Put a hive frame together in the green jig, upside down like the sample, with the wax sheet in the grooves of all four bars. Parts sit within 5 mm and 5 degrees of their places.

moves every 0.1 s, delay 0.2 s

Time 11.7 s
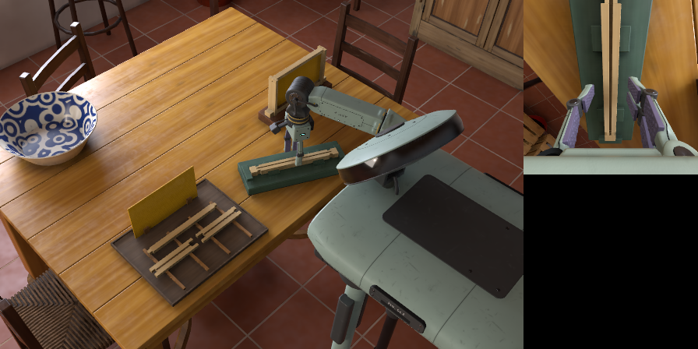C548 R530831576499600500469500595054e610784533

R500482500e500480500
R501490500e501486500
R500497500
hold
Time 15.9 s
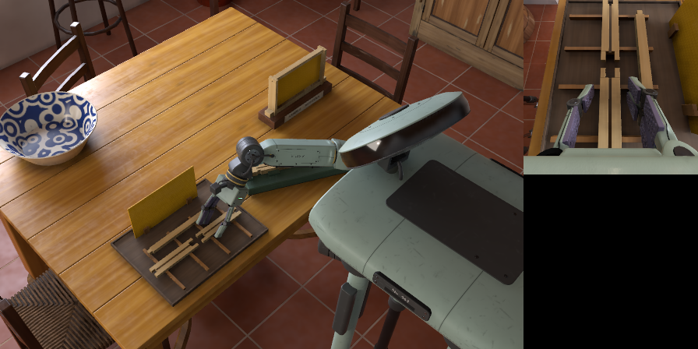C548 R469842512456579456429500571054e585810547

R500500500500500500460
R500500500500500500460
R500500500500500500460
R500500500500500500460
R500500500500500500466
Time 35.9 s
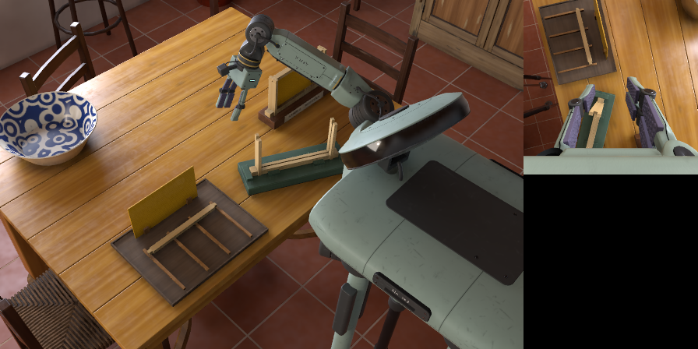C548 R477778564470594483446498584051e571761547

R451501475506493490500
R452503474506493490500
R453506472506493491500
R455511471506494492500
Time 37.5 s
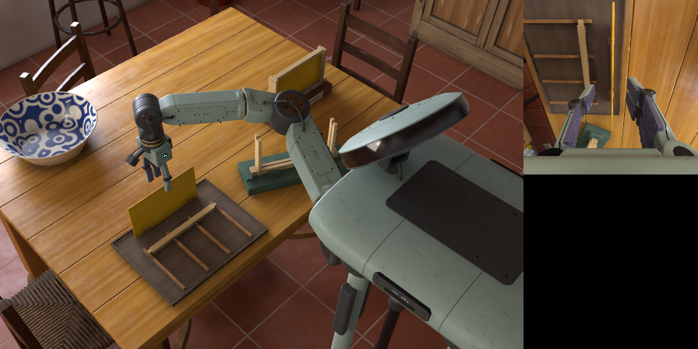C548 R434810527502600498429503571051e522760541

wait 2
R499505501500500499473
R499511501499500499500
R499519501499500499500
R500525501
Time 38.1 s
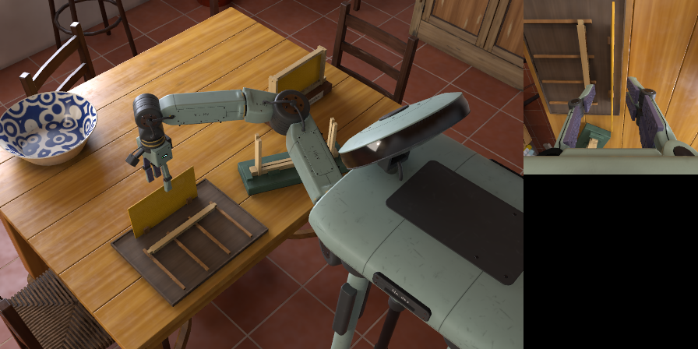C548 R434810527502600498429503571051e521760542

R500526500
R501525500
R501521500
R501515499
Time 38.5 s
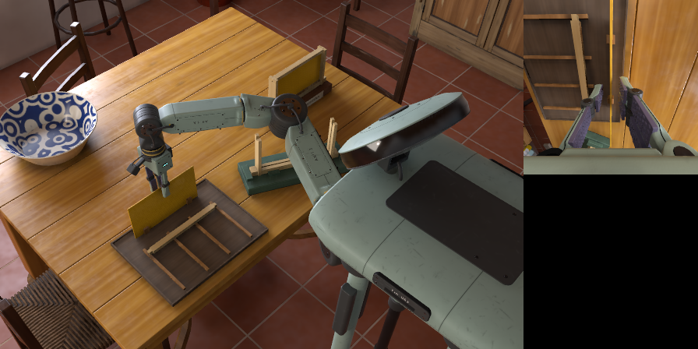C548 R434820527503600497429505571024e521765543

R500508499
hold
hold
hold
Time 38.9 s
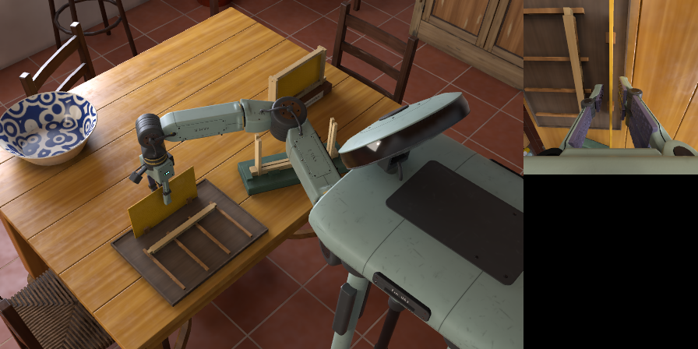C548 R434827527503600497429505571024e521768544

R500500500500500500476
hold
hold
hold
hold
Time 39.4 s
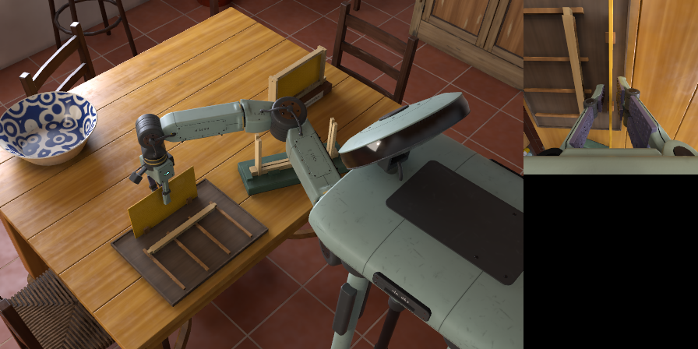C548 R434827527503600497429505571015e521768544

hold
hold
hold
R500496500
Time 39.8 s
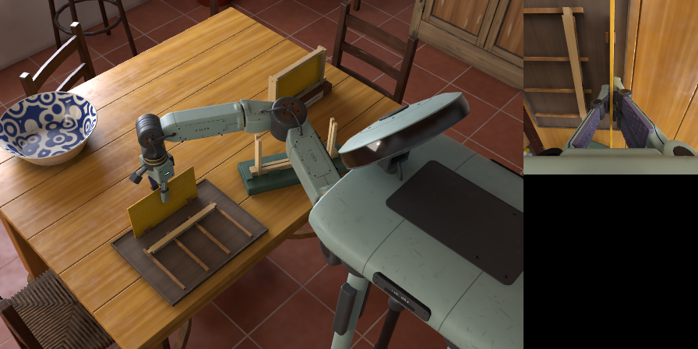C548 R434827527503600497429505571002e521768544

R500489500
R502481501
R506474503500501500500
R517473506500503500500
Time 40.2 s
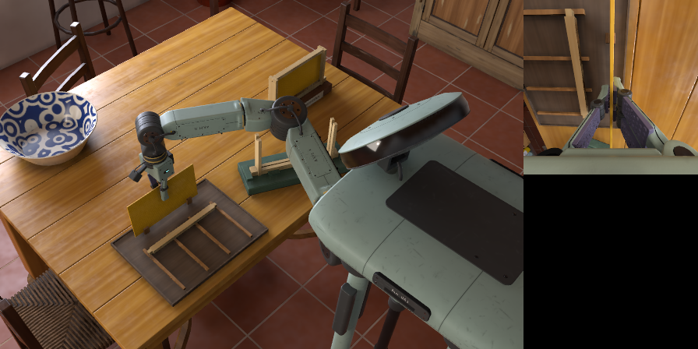C548 R434823527503600497429505571002e522766544

R532475510500504500500
R542477512500505500500
R547476514500506500500
R548476513500506499500
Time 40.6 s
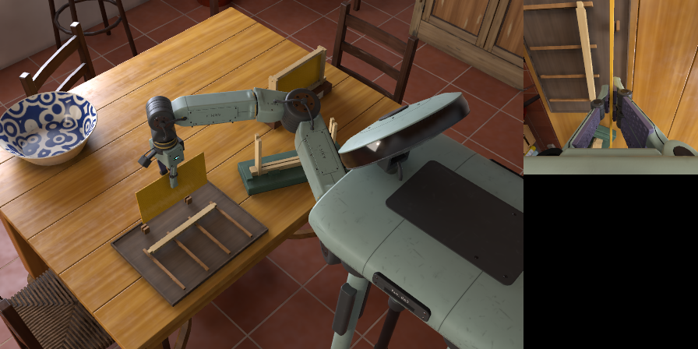C548 R444813531502600497433504574002e529762545

R548476514500506499500
R547477514500506499500
R548476514500506499500
R549476514500506500500
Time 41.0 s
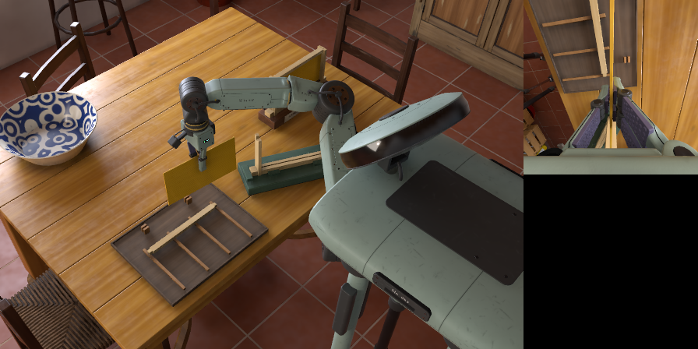C548 R464802537502600498440503580002e550756547

R548477514500506500500
R548478517500507499500
R549478519500507499500
R548480522501507500500
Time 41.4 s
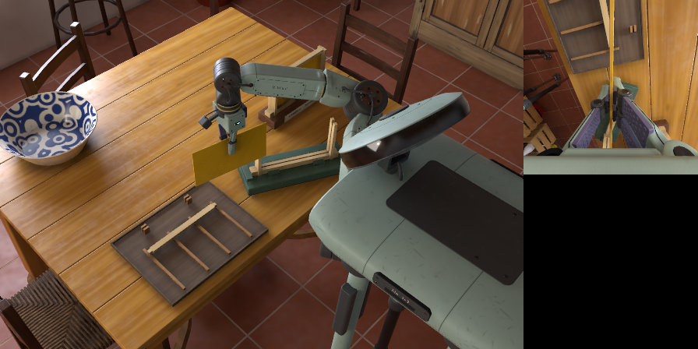C548 R485792544501600498447502585002e570753544

R547482525501507500500
R546485528500507499500
R544488530500506499500
R543490533501506500500
